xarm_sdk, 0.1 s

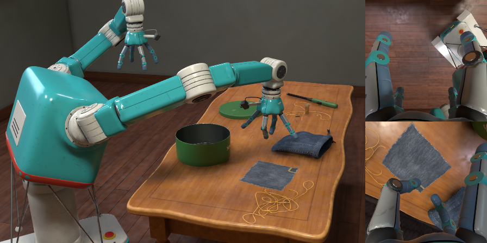R 666 -360 137, -4 1 -100, 83 56 -3, 28, tips 0 -21 123, 90 0 114, 0 21 123, -90 0 114. L 410 139 302, 0 0 -100, 0 -100 0, 126, tips 0 73 123, 73 0 123, 0 -73 123, -73 0 123. Camera -178 -1606 776, 37 85 -37, 91 -42 -5
right.set_servo_cartesian([665.9, -359.9, 137.3, -178.5, -2.0, 124.2])
right.set_gripper_position(189)
right.move_thumb(0.0, -20.6, 123.1)
right.move_index(90.1, 0.0, 113.8)
right.move_middle(0.0, 20.7, 123.0)
right.move_ring(-90.1, 0.0, 113.8)
left.set_servo_cartesian([409.7, 138.7, 301.9, 179.9, 0.1, 0.0])
left.set_gripper_position(850)
left.move_thumb(0.0, 72.7, 123.1)
left.move_index(72.8, 0.0, 123.1)
left.move_middle(0.0, -72.8, 123.1)
left.move_ring(-72.8, 0.0, 123.1)

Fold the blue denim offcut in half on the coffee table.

right.set_servo_cartesian([688.1, -356.4, 92.6, -180.0, -0.4, 124.5])
right.set_gripper_position(185)
right.move_thumb(0.0, -21.3, 123.3)
right.move_index(94.2, 0.0, 110.1)
right.move_middle(0.0, 20.4, 123.1)
right.move_ring(-94.2, 0.0, 110.1)
left.set_servo_cartesian([410.0, 138.4, 301.8, 179.8, 0.1, 0.0])
